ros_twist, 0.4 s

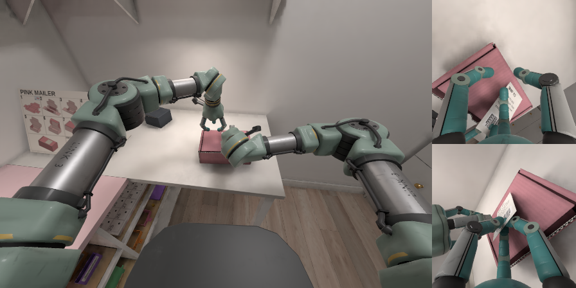R 594 -37 129, 87 3 -50, -50 -2 -87, 0, tips 0 -8 146, 5 4 146, -6 4 147. L 675 40 122, 31 0 -95, 95 1 31, 41, tips 0 28 147, 25 -15 146, -25 -14 146. Base. Camera 111 4 517, 74 3 -67, 5 -100 0

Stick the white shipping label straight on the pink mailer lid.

right_twist: {linear: {x: -0.011, y: 0.000, z: -0.036}, angular: {x: 0.00, y: 0.06, z: 0.00}}
right_gripper: {position: 0.002}
right_thumb: {thumb_x: 0.000, thumb_y: 0.000, thumb_z: 0.000}
right_index: {index_x: 0.000, index_y: 0.000, index_z: 0.000}
right_middle: {middle_x: 0.000, middle_y: 0.000, middle_z: 0.000}
left_twist: {linear: {x: 0.000, y: -0.026, z: 0.000}, angular: {x: 0.00, y: 0.00, z: 0.00}}
left_gripper: {position: 0.042}
left_thumb: {thumb_x: 0.000, thumb_y: 0.000, thumb_z: 0.000}
left_index: {index_x: 0.000, index_y: 0.000, index_z: 0.000}
left_middle: {middle_x: 0.000, middle_y: 0.000, middle_z: 0.000}
cmd_vel: {linear: {x: 0.000, y: 0.000}, angular: {z: 0.000}}
